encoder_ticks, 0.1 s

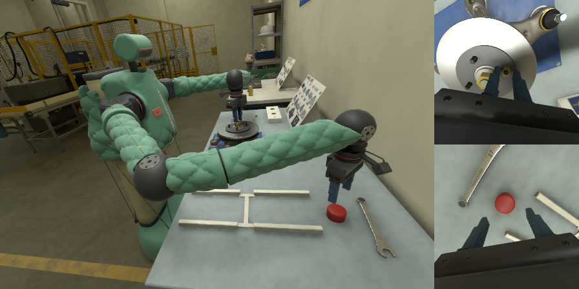R joints 82 48 -74 72 -99 97 -115, 939 -466 103, 0 0 -100, -67 -74 0, 72. L joints 87 33 -79 124 93 -99 -123, 584 9 166, 0 0 -100, 56 83 0, 24. Torso joints 560. Base. Camera 729 -973 535, -24 86 -45, 97 21 -12
2978,2594,1202,2866,927,3150,738,72,3042,2420,1154,3454,3110,918,651,24,560,0,0,2048

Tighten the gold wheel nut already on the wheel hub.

2984,2594,1204,2865,929,3156,738,72,3061,2421,1146,3453,3123,924,929,24,551,0,0,2048
